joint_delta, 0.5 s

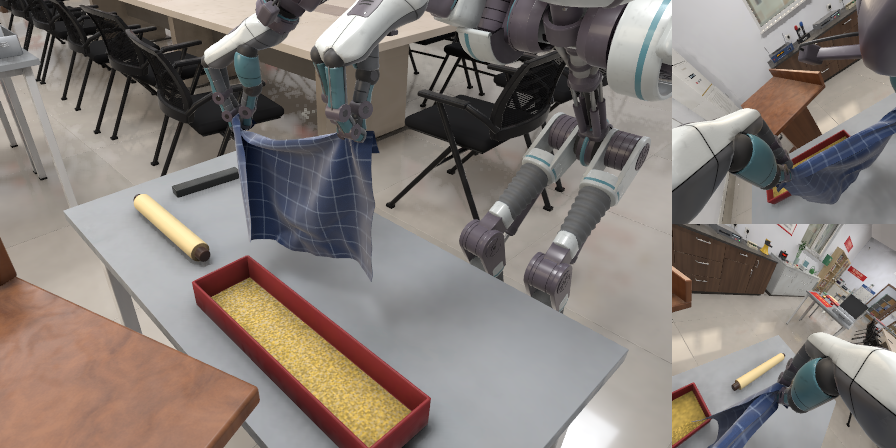R joints 148 24 -103 77 76 -106 110, 893 -142 1044, 0 0 -100, 44 -90 0, 0, tips 20 51 153, 31 64 155, 5 61 155. L joints -27 145 79 88 81 -74 57, 880 115 1106, 0 0 -100, -100 -4 0, 0, tips 19 -49 154, 29 -63 155, 5 -60 154. Torso joints 282. Base. Camera 1303 581 1363, -54 -64 -55, -76 65 -2

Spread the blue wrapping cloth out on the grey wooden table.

R499508500504493504498500t504529487i498480492m502490494 L478502487487492533481500t506468487i499521490m501508496 B500500500
